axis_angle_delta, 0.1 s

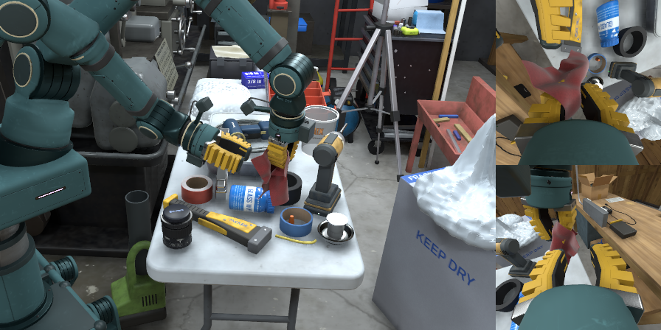R 458 386 266, 86 44 -26, 48 -88 7, 36. L 504 466 257, -12 11 -99, -25 96 14, 0. Camera 1095 -239 772, -60 62 -51, 70 72 4

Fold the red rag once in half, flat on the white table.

right position: -0.1 0.0 0.1; rotation: 0.44 0.38 0.81 0.1; gripper: 3.5
left position: 0.0 0.0 0.0; gripper: 0.0
